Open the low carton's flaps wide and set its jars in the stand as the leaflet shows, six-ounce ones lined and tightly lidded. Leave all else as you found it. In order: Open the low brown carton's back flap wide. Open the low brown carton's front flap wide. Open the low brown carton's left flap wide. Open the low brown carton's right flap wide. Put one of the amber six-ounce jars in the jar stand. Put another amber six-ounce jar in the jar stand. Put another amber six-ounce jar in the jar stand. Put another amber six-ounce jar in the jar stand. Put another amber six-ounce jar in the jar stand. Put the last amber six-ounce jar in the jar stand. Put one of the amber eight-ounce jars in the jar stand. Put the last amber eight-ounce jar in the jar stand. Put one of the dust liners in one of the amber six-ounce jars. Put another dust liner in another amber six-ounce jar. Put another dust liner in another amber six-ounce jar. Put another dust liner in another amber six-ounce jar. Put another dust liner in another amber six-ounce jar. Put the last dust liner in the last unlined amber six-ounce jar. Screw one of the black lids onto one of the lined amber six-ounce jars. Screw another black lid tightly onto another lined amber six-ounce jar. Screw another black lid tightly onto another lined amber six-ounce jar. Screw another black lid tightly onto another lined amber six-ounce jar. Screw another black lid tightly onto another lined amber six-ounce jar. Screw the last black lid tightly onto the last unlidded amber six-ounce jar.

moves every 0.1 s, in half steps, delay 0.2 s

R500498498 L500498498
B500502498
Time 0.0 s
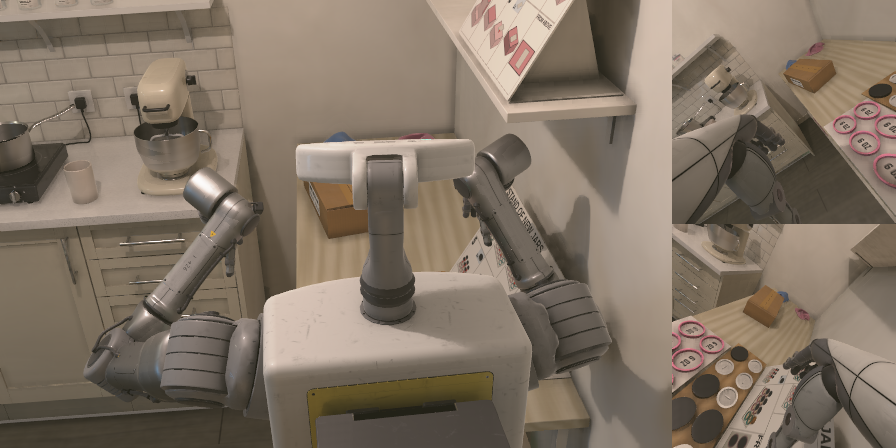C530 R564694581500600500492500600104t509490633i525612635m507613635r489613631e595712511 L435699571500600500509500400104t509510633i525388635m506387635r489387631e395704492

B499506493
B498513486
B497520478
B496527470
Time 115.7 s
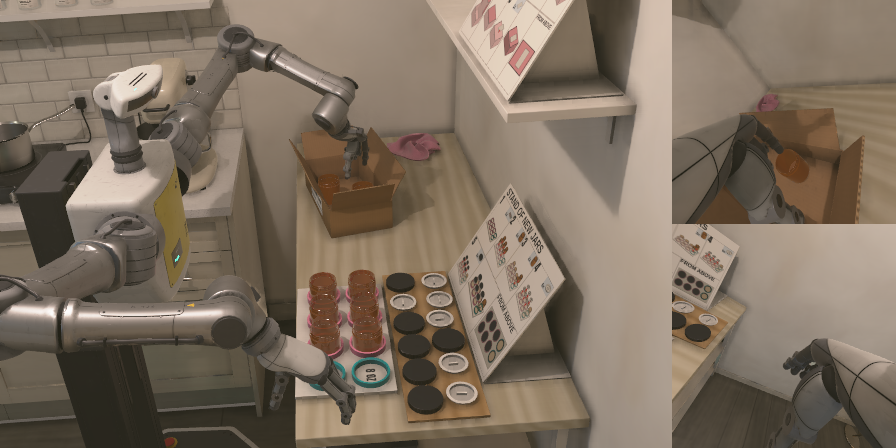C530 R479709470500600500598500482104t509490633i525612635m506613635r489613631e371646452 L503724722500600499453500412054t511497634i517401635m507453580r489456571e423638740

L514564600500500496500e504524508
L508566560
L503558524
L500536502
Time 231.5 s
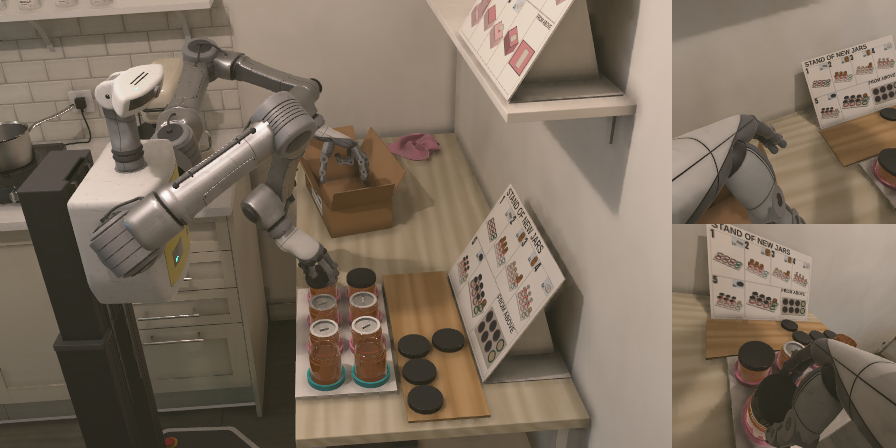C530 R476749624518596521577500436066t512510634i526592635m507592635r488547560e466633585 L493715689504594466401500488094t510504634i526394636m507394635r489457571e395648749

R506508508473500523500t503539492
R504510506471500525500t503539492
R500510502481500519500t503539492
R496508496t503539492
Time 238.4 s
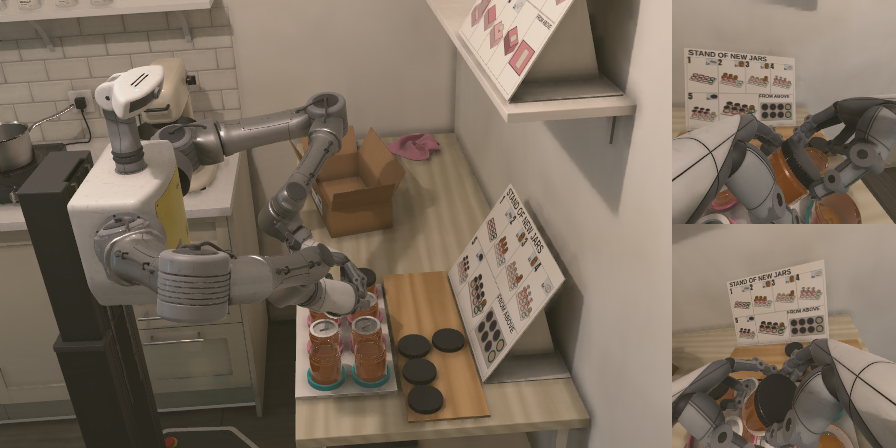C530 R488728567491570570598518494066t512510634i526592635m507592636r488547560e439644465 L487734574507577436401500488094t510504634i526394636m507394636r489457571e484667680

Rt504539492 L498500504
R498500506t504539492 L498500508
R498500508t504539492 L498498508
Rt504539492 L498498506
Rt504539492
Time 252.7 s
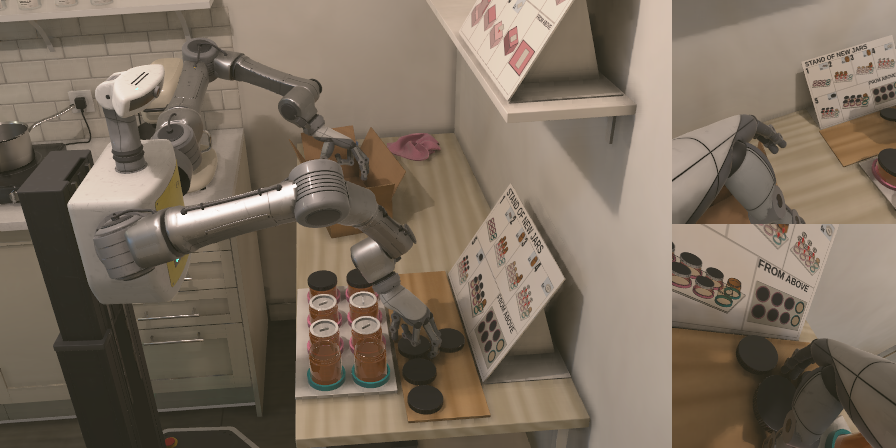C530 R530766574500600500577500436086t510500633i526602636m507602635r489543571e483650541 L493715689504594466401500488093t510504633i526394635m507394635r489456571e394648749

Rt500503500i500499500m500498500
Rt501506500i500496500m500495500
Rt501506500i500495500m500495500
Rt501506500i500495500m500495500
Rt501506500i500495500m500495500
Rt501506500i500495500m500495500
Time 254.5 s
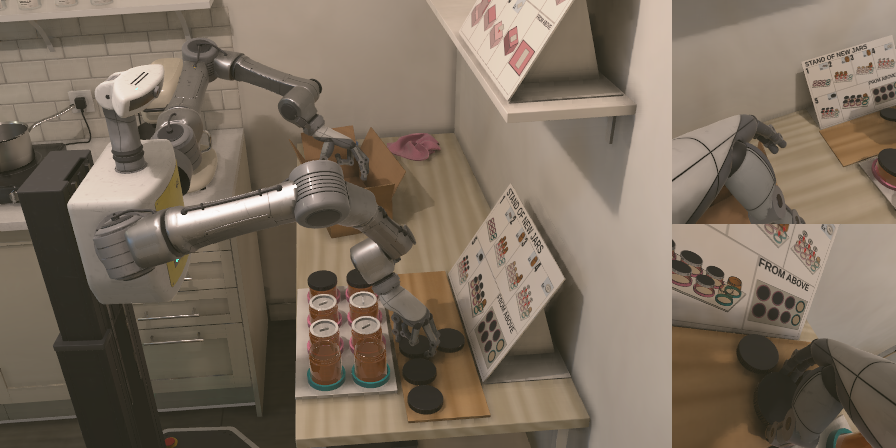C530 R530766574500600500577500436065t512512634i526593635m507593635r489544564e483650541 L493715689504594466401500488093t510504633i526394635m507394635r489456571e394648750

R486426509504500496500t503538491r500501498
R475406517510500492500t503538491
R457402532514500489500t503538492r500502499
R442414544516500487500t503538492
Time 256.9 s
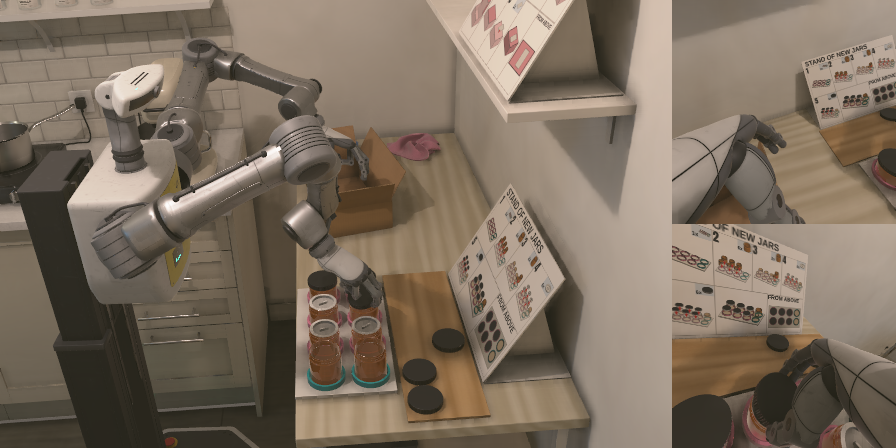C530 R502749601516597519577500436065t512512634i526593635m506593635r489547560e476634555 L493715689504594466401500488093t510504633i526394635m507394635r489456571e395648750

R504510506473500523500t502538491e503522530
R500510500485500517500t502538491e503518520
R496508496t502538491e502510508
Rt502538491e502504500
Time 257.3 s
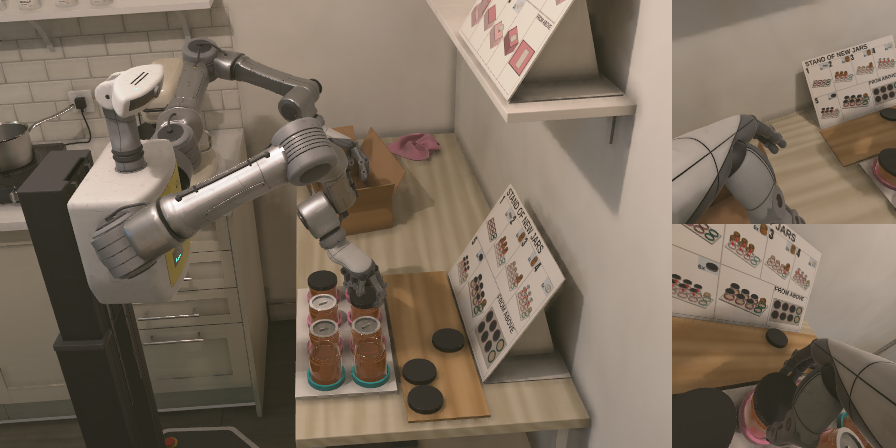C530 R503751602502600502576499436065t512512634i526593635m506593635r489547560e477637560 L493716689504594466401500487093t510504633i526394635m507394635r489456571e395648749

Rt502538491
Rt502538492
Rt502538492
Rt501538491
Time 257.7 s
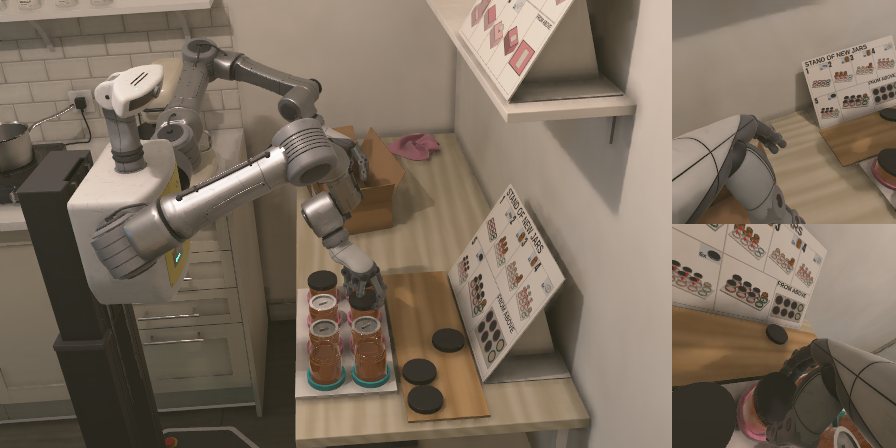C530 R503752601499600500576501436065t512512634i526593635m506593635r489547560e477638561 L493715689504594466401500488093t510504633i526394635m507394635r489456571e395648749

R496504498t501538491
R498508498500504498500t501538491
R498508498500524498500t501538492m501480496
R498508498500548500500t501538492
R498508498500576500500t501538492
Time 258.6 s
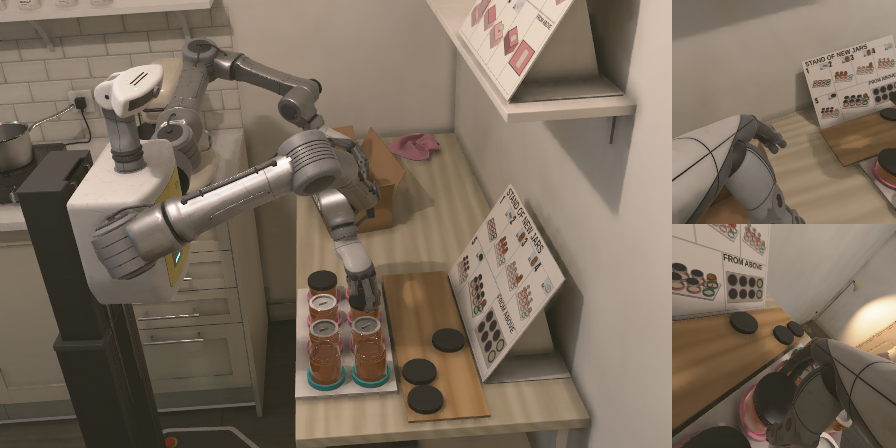C530 R503752602499600500520500402065t512511634i527593635m508593635r489547560e480647564 L493716689504594466401500487093t510504633i526394635m507394635r489456571e395648749

R498508496498604500500t502538492
R500508496500604500500t502538492
R500508496500602500500t502539492e515552473
R500508494500604500500t502538492e512542459
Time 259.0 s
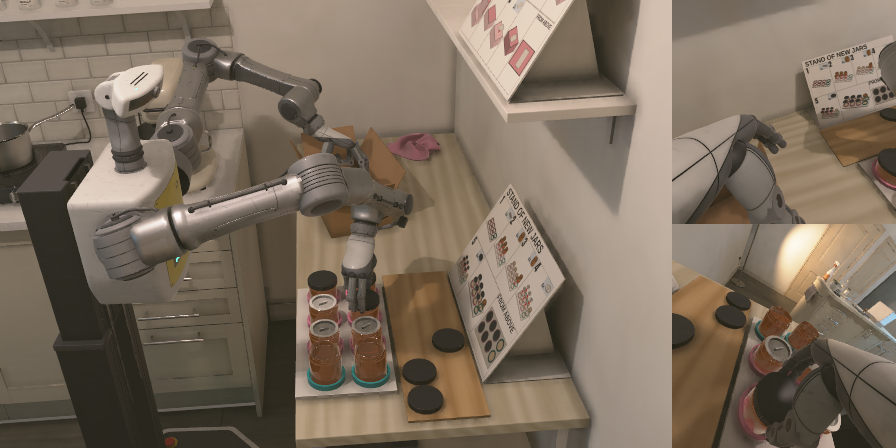C530 R503752602499600500449500414065t512512634i527593635m508593635r489547560e483658561 L493715689504594466401500488093t510504633i526394635m507394635r489456571e395648749

R498508494500604500500t502539492
R498508494500604500500t502539492
R498508494500604502500t502539492m499481497
R498508492500604502500t502539492
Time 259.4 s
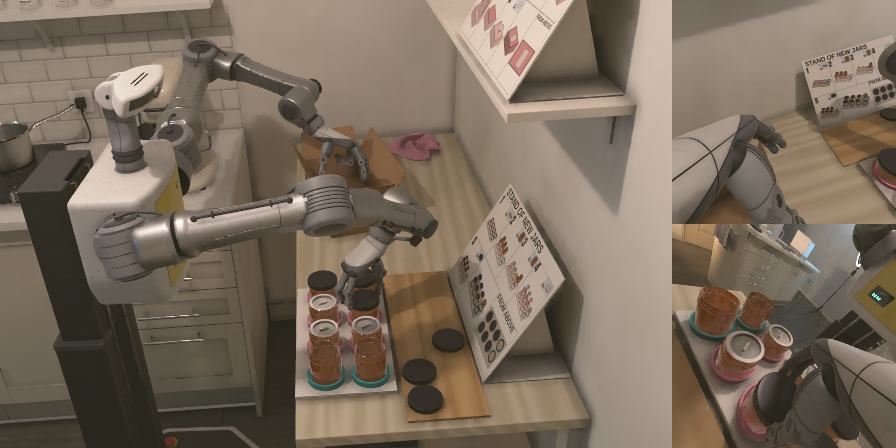C530 R503752602500600501408500461065t512511634i527593635m508593635r489547560e485663554 L493716689504594466401500488093t510504633i526394635m507394635r489456571e395648749

R498508494500602502500t502539491
R496508494500584500500t502539491e495500424
R496508494502562500500t502539491e494496442
R496508496502536502500t502539491
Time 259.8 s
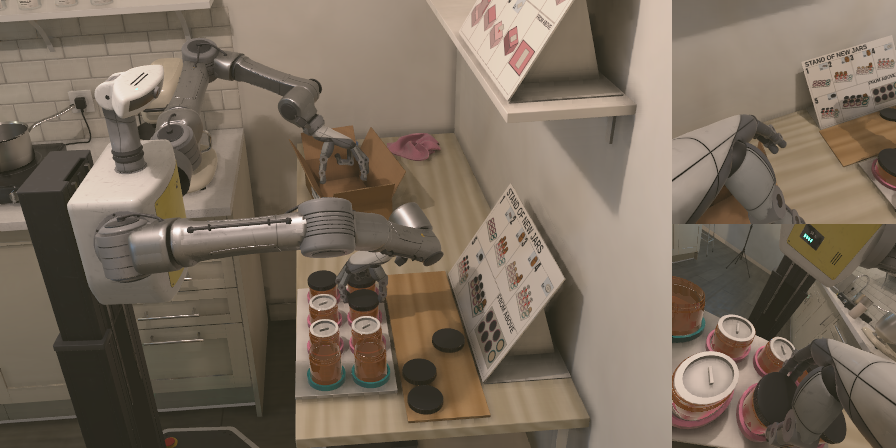C530 R503752602501600500407501536065t512511634i527593635m507593635r489547560e485665533 L493715689504594466401500488093t510504633i526394635m507394635r489456571e394648750

Rt502539491
Rt502539491
R496508496500500500500t502539491
R496504496t502539491
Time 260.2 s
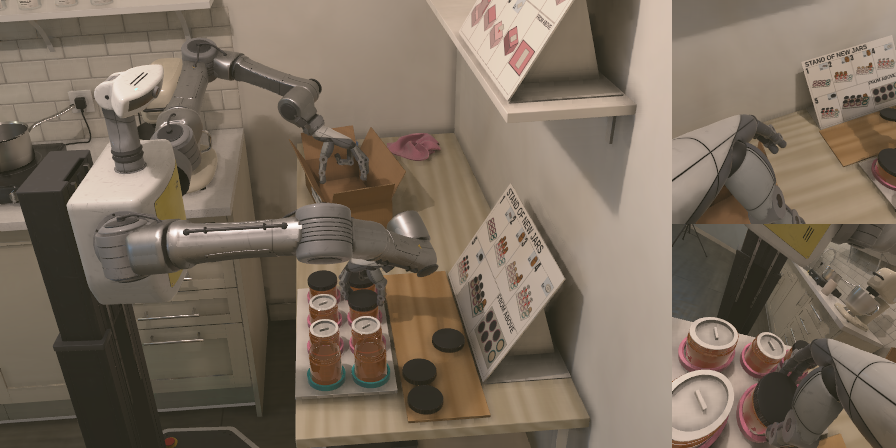C530 R503752601500600501414500551065t512511634i527593635m507592635r489547560e485664529 L493715689504594466401500488093t510504633i526394635m507394635r489456571e394648750

R496486496500496500500t502539491i497479498
R496466496500490500500t502539491
R496454498500468500500t502539491
R496454498500444500500t502539491
R496454500498422500500t502539491
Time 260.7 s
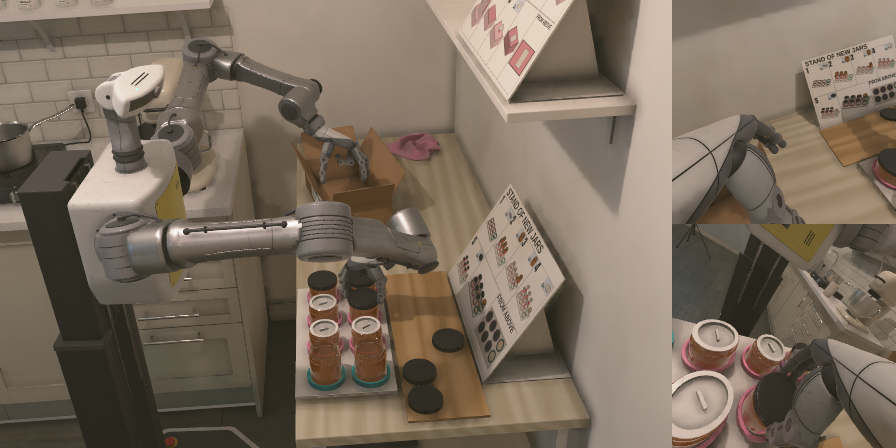C530 R503748601500600501411500545065t512511634i526593635m507593635r489547560e484660530 L493716689504594466401500488093t510504633i526394635m507394635r489456571e394648750

R498452498498406500500t502539491 L498498494
R496452494500398498500t502539491 L495498474498500500500
R492456488504398498500t502539491e490458560 L490494446494500498500
R487466472508398494500t502539491 L487492410490500498500
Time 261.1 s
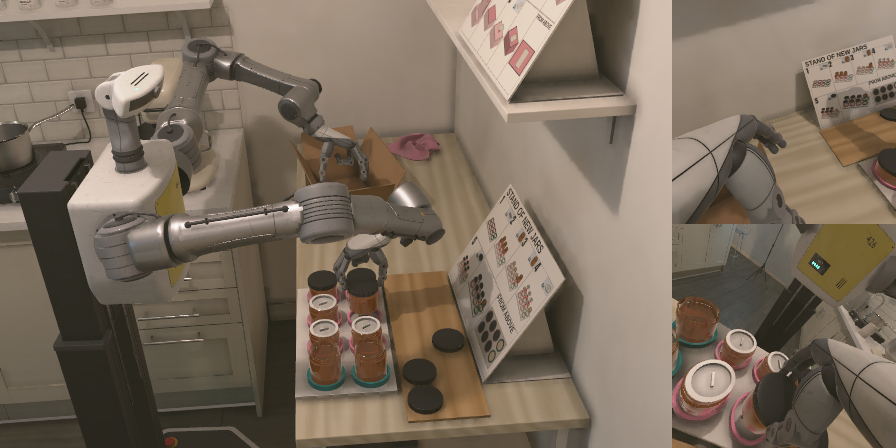C530 R503739601500600502401500489065t512511634i526593635m507592635r489547560e484656543 L493715688504594466401500487093t510504633i526394635m507394635r489456571e395648749

R482476461514398491500t502539491 L484490383486500499500
R480484451520400491500t502539491 L481490365484500499500
R480488449522402491500t502539491 L481490361484500497500e597480474
R478490449525402485500t502539491 L481490361482500497500e609478462
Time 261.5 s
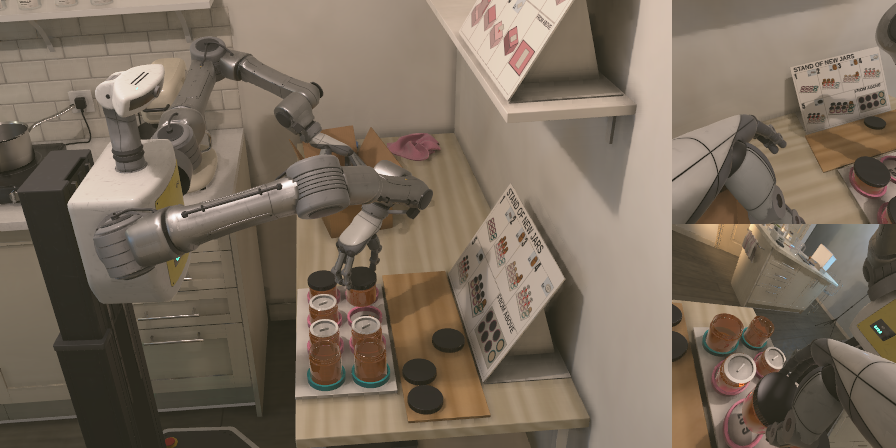C530 R501733596501599511433509427065t512511634i526593635m507592635r489547560e481645541 L491714669505591458401500487093t510504633i526394635m507394635r489456571e407646748

R478490449527406479500t502539491 L481490365482500499500
R476490449529408473500t502539491 L479492363482500499500
R478490449531410471500t502539491e455470378 L481492363484500499500
R478490449533410467500t502539491e443480366 L483496361484500499500
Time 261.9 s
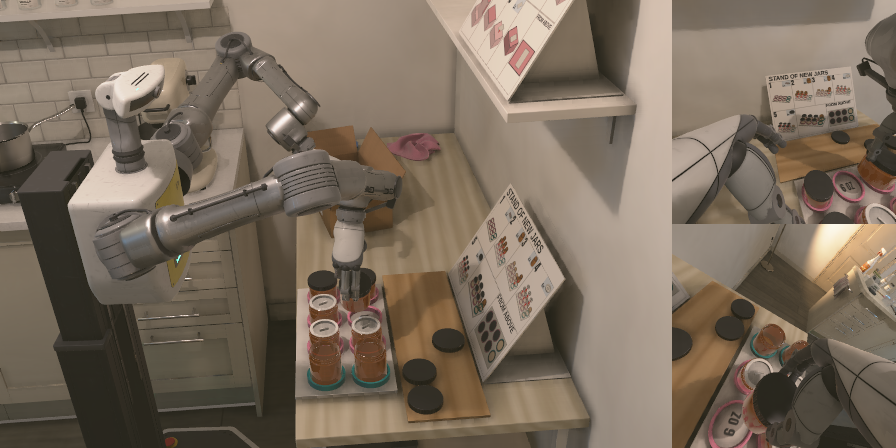C530 R497731587499595530497530405065t512511634i526593635m507592635r489547560e476636521 L488712641507585447401500488093t510504633i526394635m507394635r489456571e431643739

R478490449535412465500t502539491 L485502360484500497500
R478492449534416457500t502539491 L489518362488500496500e637530377
R478492449534422451500t502539491 L495532366492500498500e627540365
R478492453534428449500t502539491 L501550372e613556358
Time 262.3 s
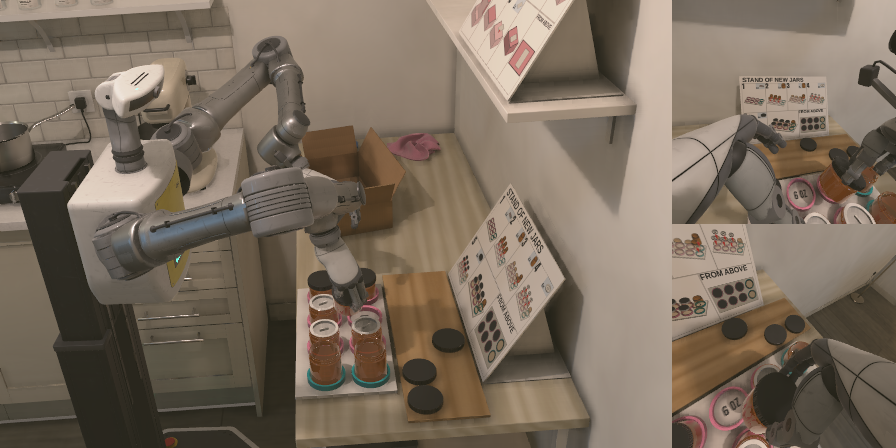C530 R493729578495586550561543433065t512511634i526593635m507592635r489547560e462635492 L485712612508578438401500488093t510504633i526394635m507394635r489456571e460645718

R480494459532436455500t502539491 L505560380e593566362
R485496469527452465500t502539491 L506564402e568568383
R491496478519468475500t502539491 L507562426e545564408
R496498490510484488500t502539491 L506556450e528556435
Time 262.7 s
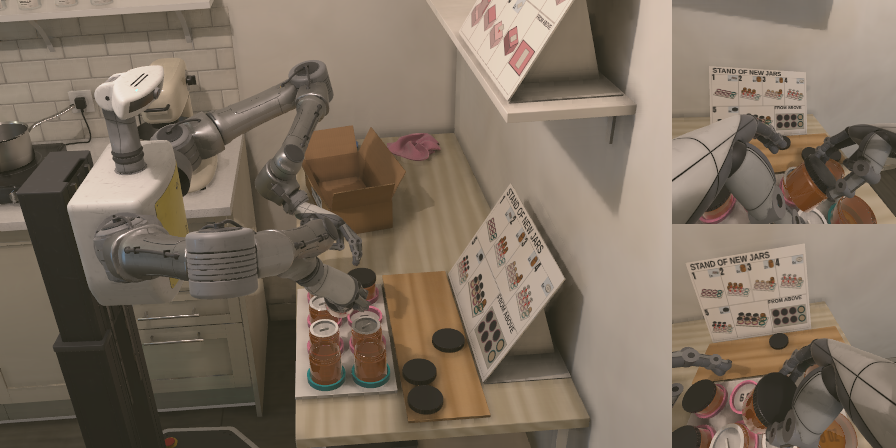C530 R489728570493576565593528478065t512511634i526593635m507592635r489547560e447641471 L486721588507577437401500488093t510504633i526394635m507394635r489456571e476654696

Rt502539491 L503546466e518546455
Rt502539491 L501526484e509530476
R498498502t502539491 L500510496e504512494
Rt502539491 Le500502500
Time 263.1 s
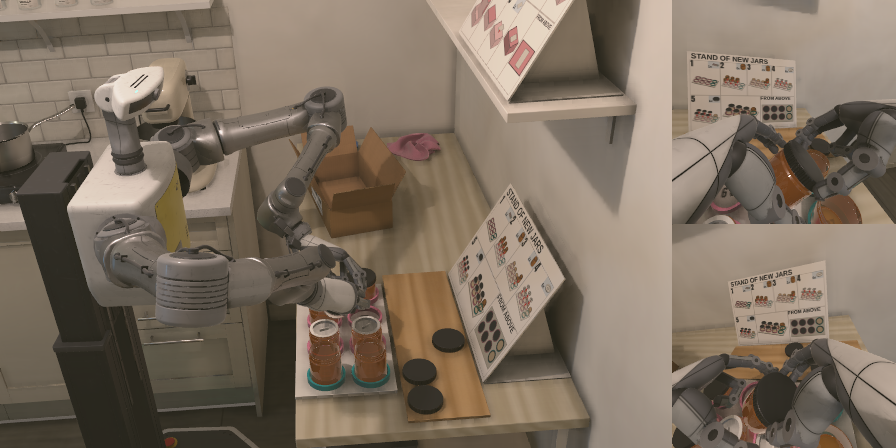C530 R488727567491571570598518495065t512511634i526593635m507592635r489547560e439644465 L487733575507577436401500488093t510504633i526394635m507394635r489456571e484666679

Rt502539491
Rt502539491 L498498504498500500500
R498500504t502539491 Lt501496500i500504500m500503500
R498502506t502539491 L500498508t501492500i500507500m500506500
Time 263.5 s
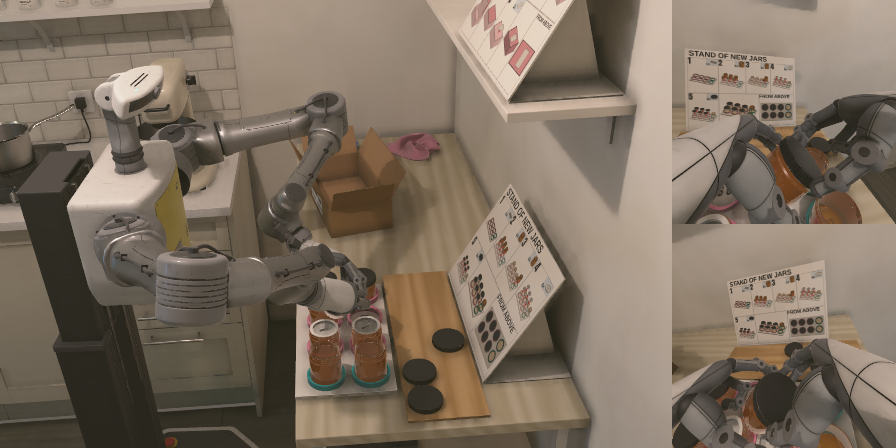C530 R488727567491571570598518494065t512511634i526593635m507592635r489547560e439644465 L487734574508577436401500488093t510504633i526394635m507394635r489456571e484666679

R498502508t502539491 L500500510t502490500i500509500m500509500
Rt502539491 Lt502490500i500510500m500510500
Rt502539491 Lt502490500i500510500m500511500
Rt502539491i497479498 Lt502489501i500511500m500511500
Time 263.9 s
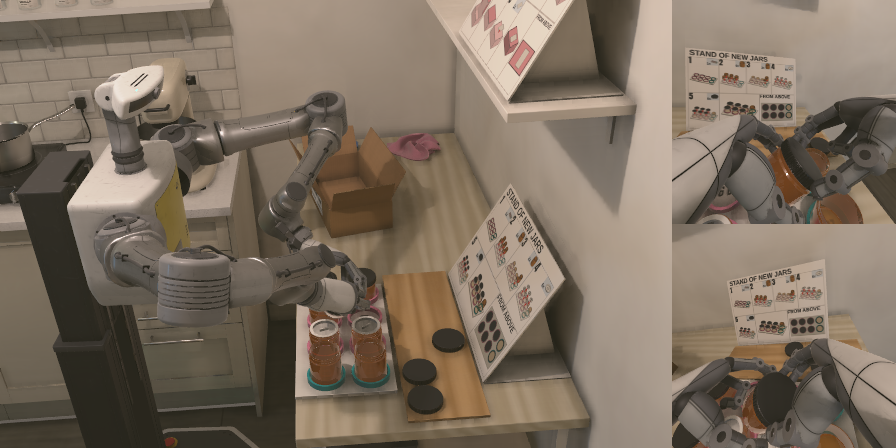C530 R488728568491571570598518494065t512511634i526593635m507592635r489547560e440645465 L487734575508576436401500488076t511495634i526403635m507402635r489456571e484667681

Rt502539491 Lt501495501i500499500m500503500
Rt502539491 Lt501488500i499505500m500505499r500500499
R500498502t502539491 Lt502473496i499513499m499511497r500500497
Rt502539491 Lt503462492i499520498m499519496
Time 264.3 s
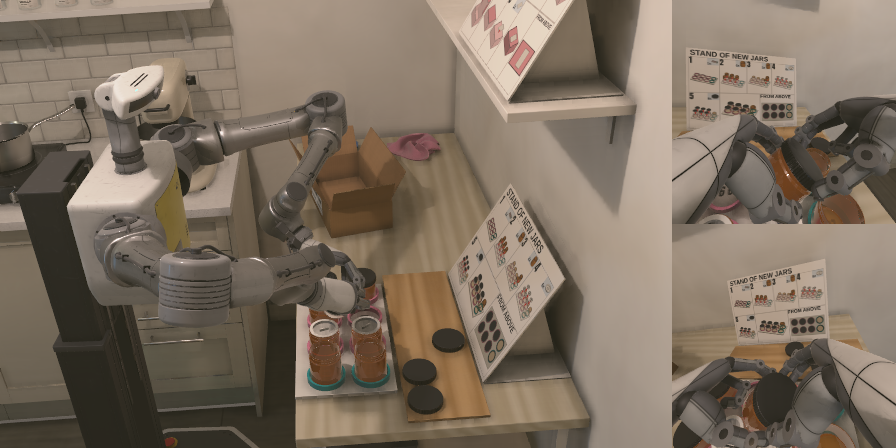C530 R488728568491571570598518494065t512511634i526593635m507592635r489547560e440645465 L487734575508576436401500488065t512489634i526408635m507408636r489456571e484667681

R498498502500502502500t501539491 Lt503463492m499519496r500500497
R498498502499516516500t501539491 Lt503462491i498522497m499521495r500500497
R498498502495534534500t501539491 Lt503463491r500500497
R498498504494552552500t501539491e535468537 Lt503463491r500500497
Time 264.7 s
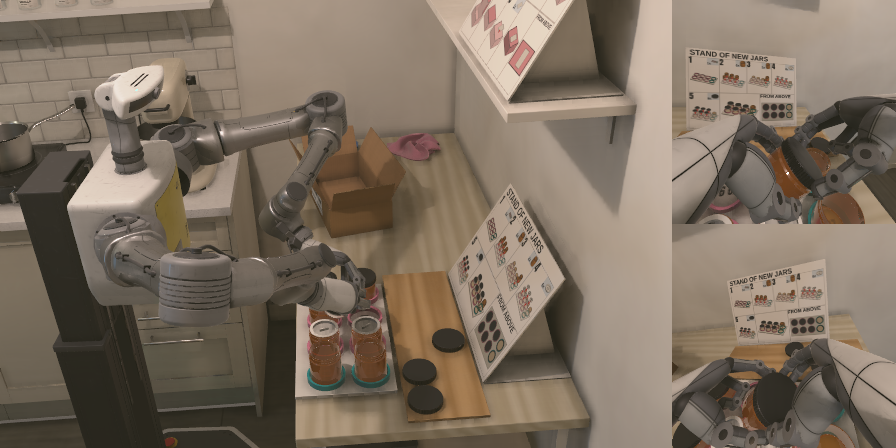C530 R488728568491571570598520493065t512511634i526593635m507592635r489547560e440644466 L487734575508576436401500488062t512487634i526408635m507408635r489456567e484667681

R498498504492566564500t501539491 L498498504t503463491r500499497
R498498504491572570500t501539491 Lt503463491m500520496r500499497
R498498502489574574500t501539491m501482496 Lt503463491r500499497
R500498502489572574500t501539491e548488548 Lt502463492r500499498
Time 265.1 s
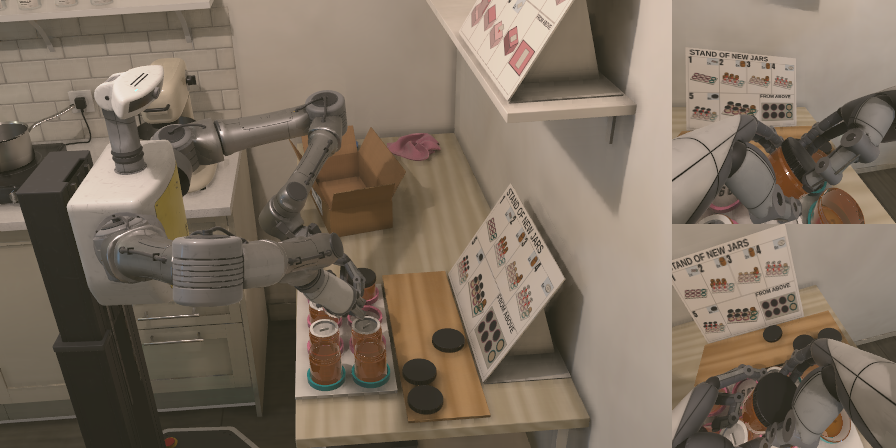C530 R488728568491570571573553457065t512511634i526593635m507592635r489547560e448639474 L488734575508576436401500488062t512487634i525409635m507408635r489456563e484666681

R500500502491572574500t501539491 Lt502463492
R500500502491574574500t501539491 Lt502463491r500499499
R498500500491574574500t501539491 Lt502462491
R498500500493572574500t501539491i497480498e537526529 Lt502462491
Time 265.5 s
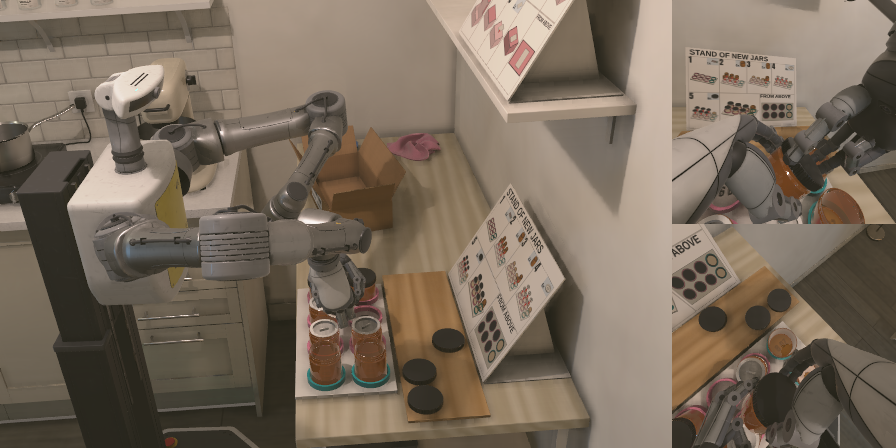C530 R488728568491571570508571430065t512511634i526592635m508592635r489547560e456638482 L488734575508576436401500488062t512487634i526409635m507408635r489454561e484667681

R500500500493572574500t501539491 Lt502462491
R500500500491574574500t501539491 Lt502462491
R498502500491574574500t501539491 Lt502462491
R498502500493574574500t502539491 Lt502462491
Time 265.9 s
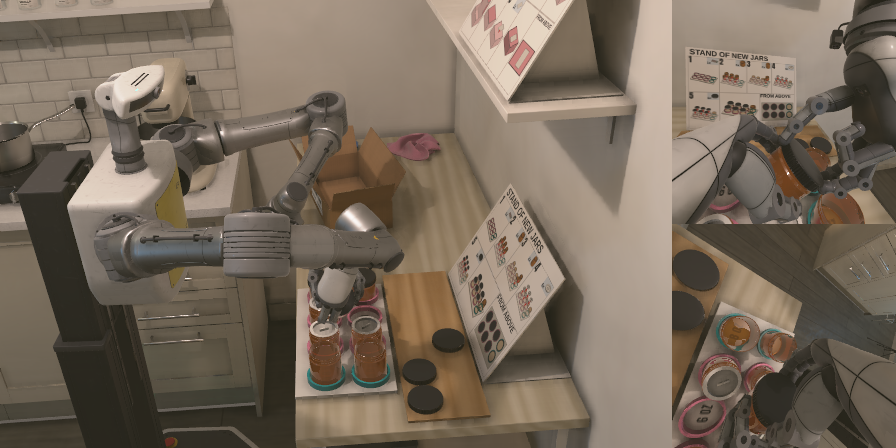C530 R489728568491570571439552440065t512511634i526592635m508592635r489547560e463644487 L488734575508576436401500488062t512487634i526409635m507409635r489454560e484667680

R498502498493572574500t502539491e512546494 Lt502462491
R498502498493572574500t502539491 Lt502462491i499521498
R498502498493574574500t502539491 Lt502462491
R496502498493574574500t502539491e489538472 Lt502462491
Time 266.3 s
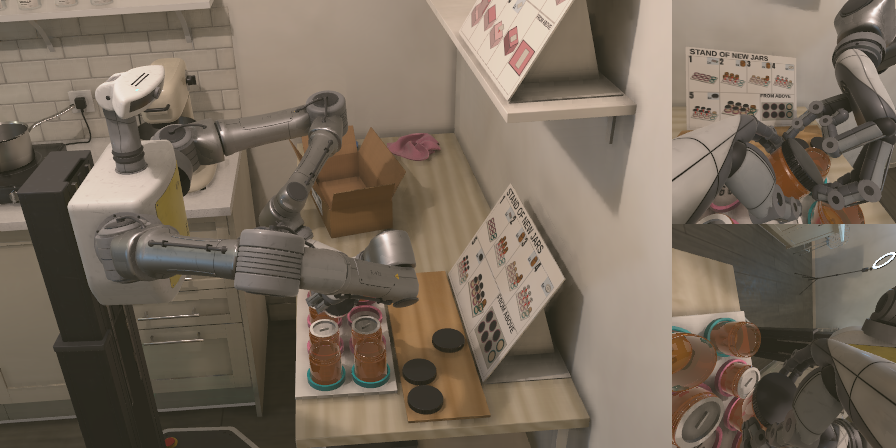C530 R489728569491570571404512476065t512511634i526592635m508592635r489547560e465650486 L487734575507576436401499488062t512487634i525409635m507409635r489454560e484667681

R496500498493574574500t502539491 Lt502462491
R496500500493574572500t502539491 Lt502461491
R494500500493572572500t502539491 Lt502461491
R494500500494562560500t502539491 Lt502461491
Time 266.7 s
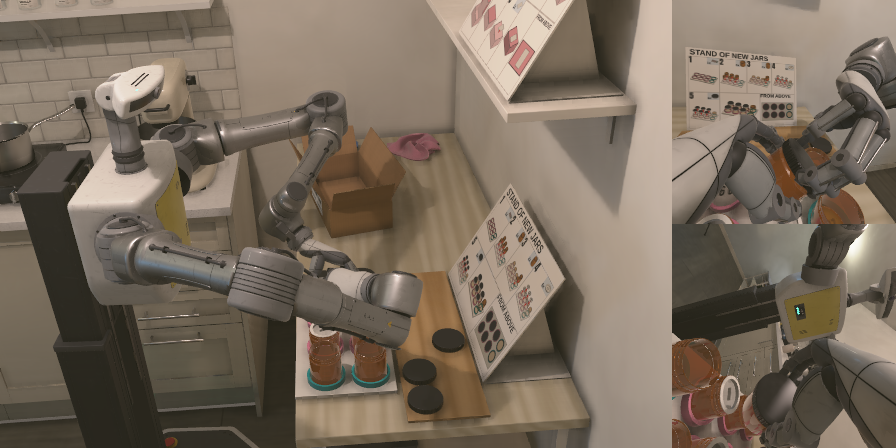C530 R489728568491571570417456534065t512511634i526592635m508592635r489547560e460658478 L487734575507576436401500488062t512488634i526410636m508409635r489454560e484666681

R496500500496546546500t502539491 Lt502461491
R496500500499528528500t502540491e485506485 Lt502461491
Rt502540491 Lt502461491
Rt502540491 Lt503461491
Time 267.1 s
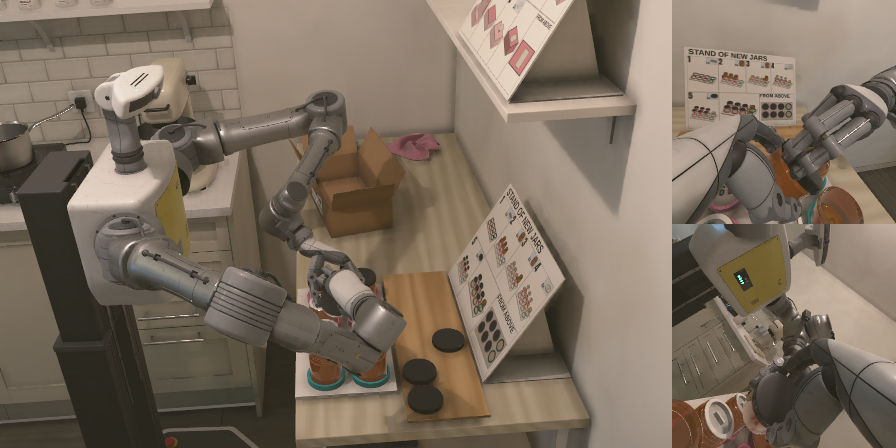C530 R489728568491571570456434561065t512511634i527592635m509592635r489547560e455660472 L487734575506576436401499489062t512488634i527410636m508409636r489454560e483666681

Rt502540491 Lt503461491
Rt503540491 Lt502468494i498516498m499516497
R496498500500502502500t503540491m498482496 Lt500488499i499506500m499506499
R496498502500500500500t503540491 Lt500501500i500499500m500499500
R496498502500498498500t503540491
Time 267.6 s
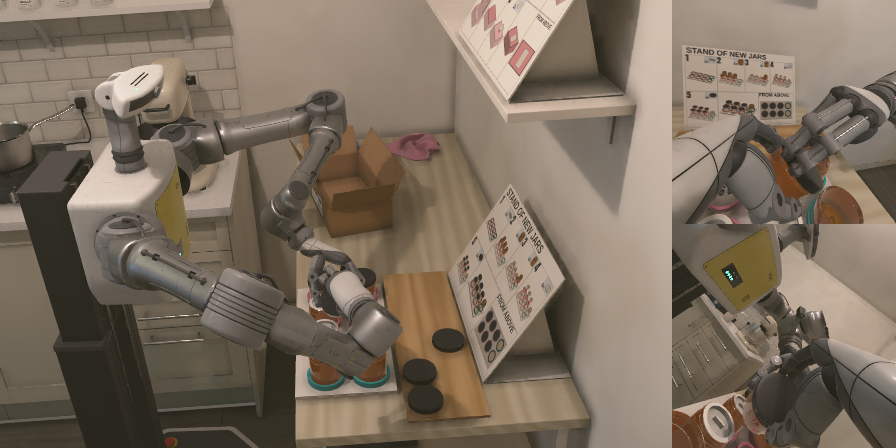C530 R489728568491570571458433561065t512511634i527592635m509592635r489547560e455660472 L487734575506576436401498490063t512488634i527410636m508409636r489454560e483666682

R498498502500498498500t503540491 L498496504i500499500m500499500
R498498502500498496500t503540491 L495482514t500499500i500499500m500499500
R498498504500496496500t503540491 L493464530t500501500i500497500m500497500
R500498510496490492500t503539491 L490444554t499505500i500493500m500494500r500501503
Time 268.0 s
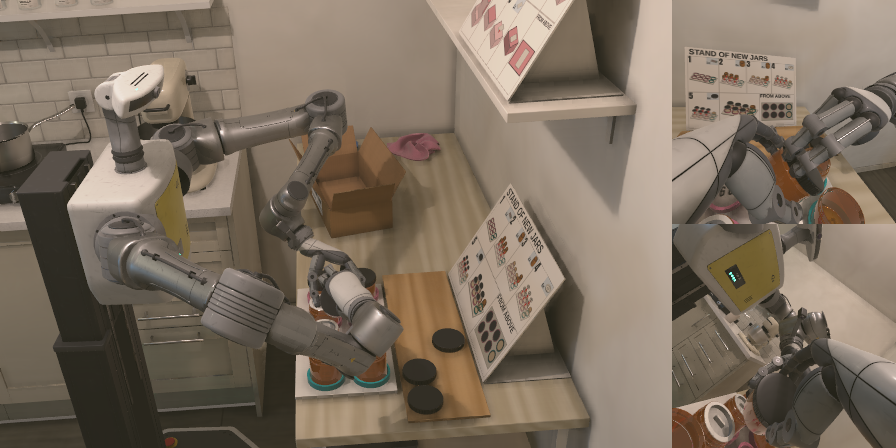C530 R489728568492570571456434561065t512511634i526593635m507592635r489547560e455660472 L488734576507576436401499488067t512491634i527408636m508407636r489454560e483666681

R505498520491480486500t503539491 L491430576t499508500i499491500m499492500r500501506
R511500534487466474500t503540491 L490428600500500500500t499509500i499490500m499491500r500501506
R516502545481452465500t503540491e565470586 L490434616t499509500i499491500m499490500r500501506e415430629
R522502557474440455500t503539491e574456611 L493446626504500500500m500494500r500501505
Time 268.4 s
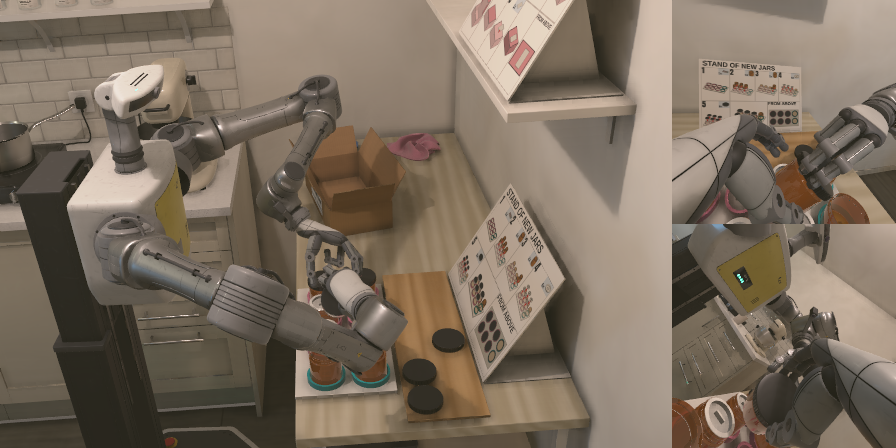C530 R490729570490573567444440557065t512511634i526593635m507592635r489547560e460658478 L486722588508576436401500488081t511497634i526399636m507400636r489455565e475654699

R522500563472432451500t503539491e571448629 L495458630506500502500i500499500m500498500r500501504
R522500565470426453500t503539491e566450646 L501474634510500502500m500502500
R522502565468424457500t503539491e556454660 L507488634512502504500i500502499m500502499
R525502567467420463500t503539491e549466676 L513498636516502503500t500499500
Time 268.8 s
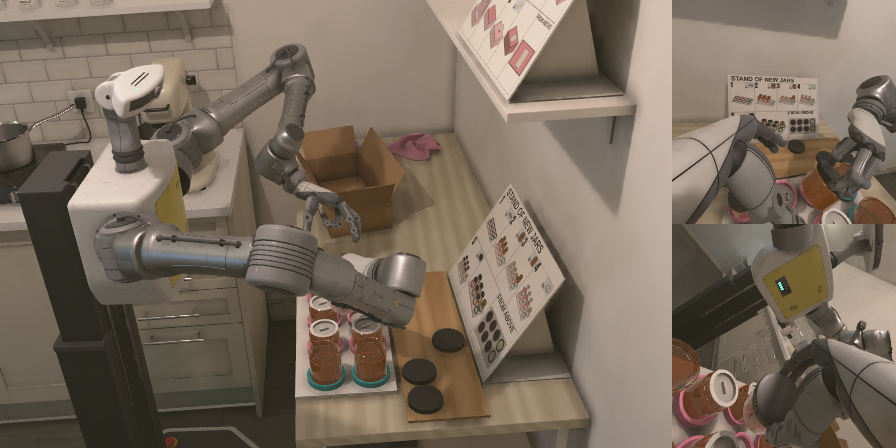C530 R493730579490585552413467537065t512511634i526593635m507592635r489547560e471651495 L485713610509578438401501487095t510504634i526392636m507392636r489456570e458645719

R524504565465418471500t503539491e539490677 L515502634516500503500
R522504563463416475500t503539491e527504679 L515504634518500501500
R520508559463416477500t503539491 L515506630518500501500
R516518549469414479500t502539491 L513506630518500501500
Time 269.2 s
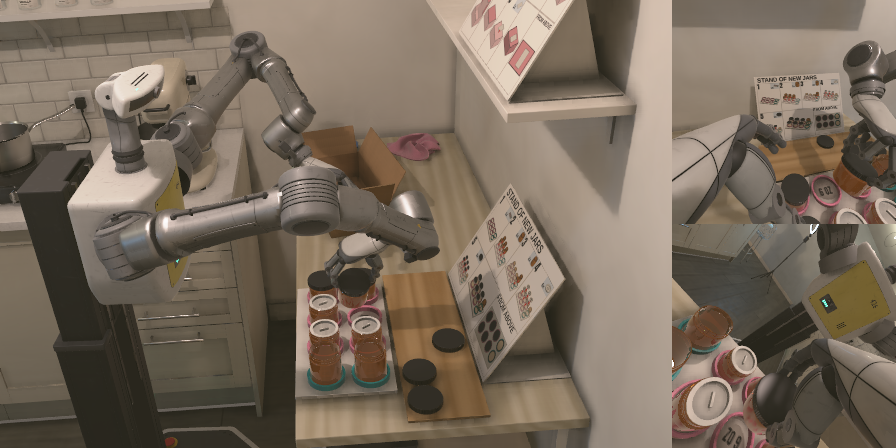C530 R499731592491596527401495487065t512511634i526593635m507592635r489547560e480644528 L487712639507584446401500488093t510503634i526394635m507394635r489456571e429642739

R509532536479412483500t502539491 L513506628516500503500
R503544518490416488500t502539491 L515506626518500503500
R500548502496424494500t502539491e496518548 L515506620518500501500
R498540496498440498500t502539491e501522524 L512504596514502501500
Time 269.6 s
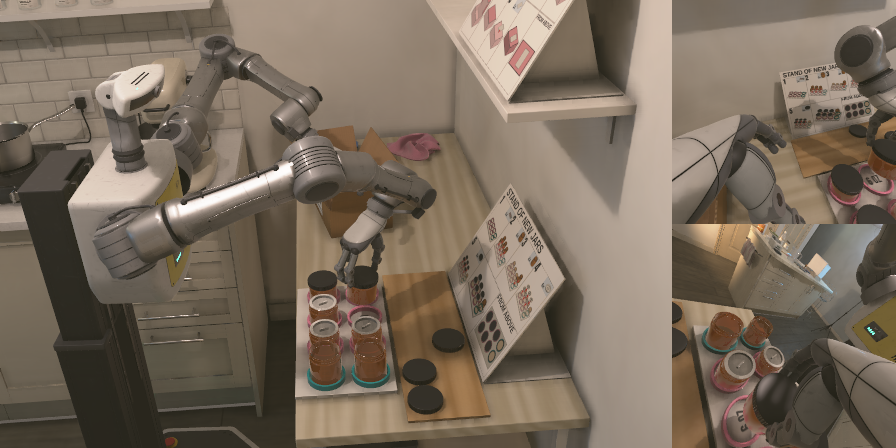C530 R503737602497600502432500427065t512511634i526593635m507592635r489547560e479645562 L491714670505590457401500487093t510503634i526394635m507394635r489456571e402647748

R498528496500458498500t502539491 L507502570510500500500
R496516498500478498500t502539491 L503500538506500500500
Rt502539491
Rt502539491
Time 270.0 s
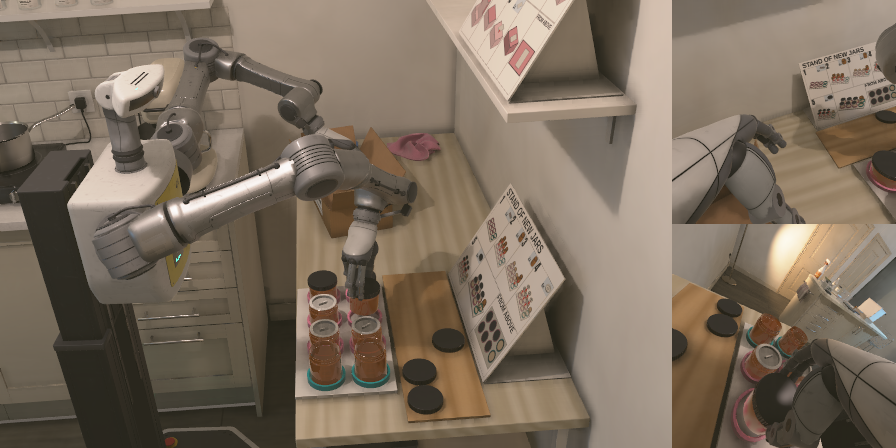C530 R503744602498600500462499407065t512511634i526593635m507592635r489547560e479647564 L493715688504593465401500488093t510503634i526394635m507394635r489456571e395648749

Rt502539491
R498500496t502539491
R496508494500500496500t502539491e506516498
R494520492500500494500t502539491e510526490
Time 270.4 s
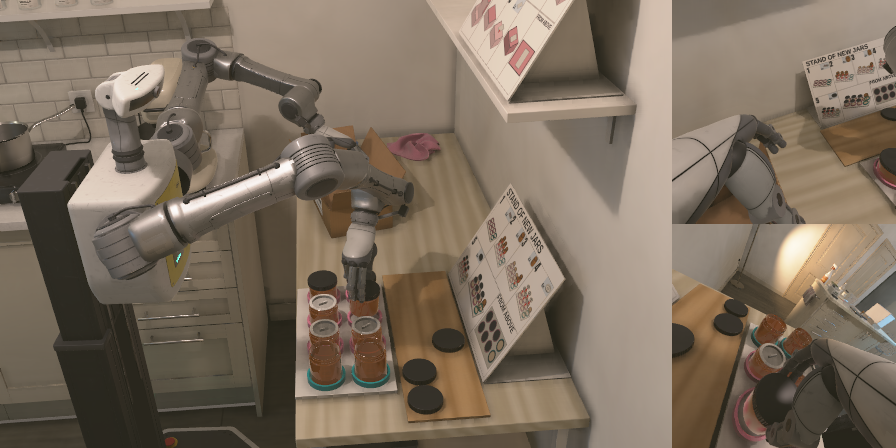C530 R503745602499600500465500406065t512511634i526593635m507592635r489547560e479648565 L493716690504594466401500488093t510503634i526394635m507394635r489456571e394648750

R494526494t502539491e510530490
R496524496t502539491e506526500
R498524496500500498500t502539491
R498522498t502539491
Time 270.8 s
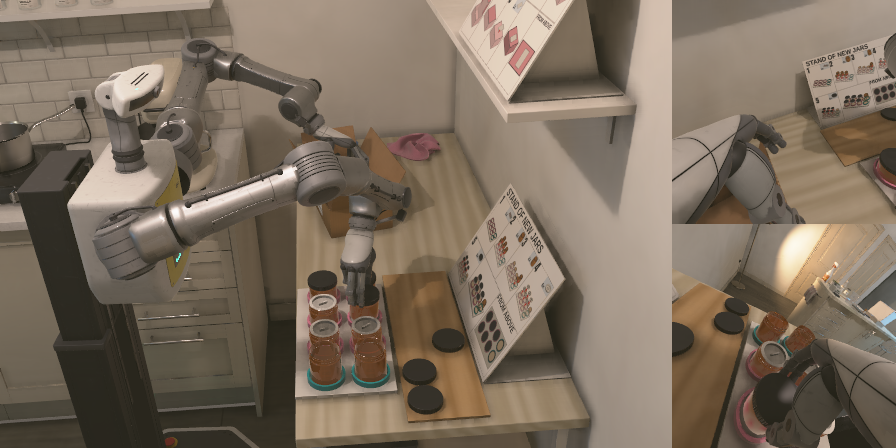C530 R503749601501600500465500406065t512511634i526593635m507592635r489547560e481652563 L493715690504594466401500488093t510503634i526394635m507394635r489456571e394648750

R498514498t502539491
Rt502539491
Rt502539491
Rt502539491
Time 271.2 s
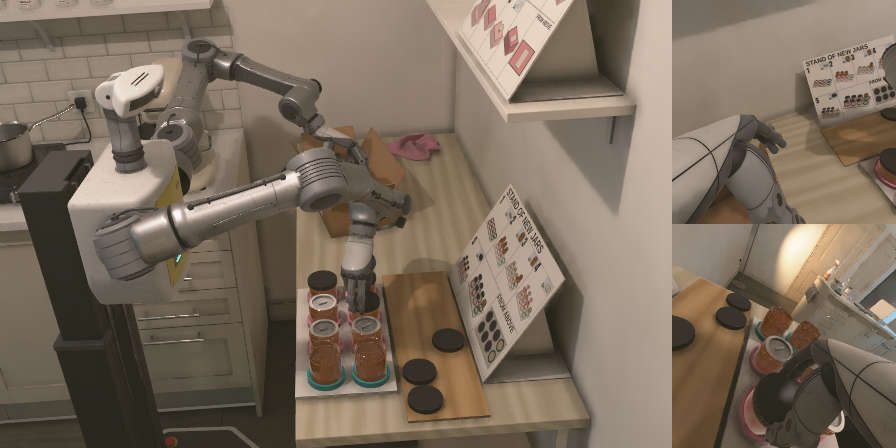C530 R503753601502600500465500406065t512511634i526593635m507592635r489547560e481654564 L493715690504594466401500488093t510503634i526394635m507394635r489456571e394648750

Rt501532495i498484499m500486498
Rt500512499i499494500m500494499
Rt500499500i500501500m501500500
Rm500501500
Ri500501500
Rt500501500i500501500m500501500
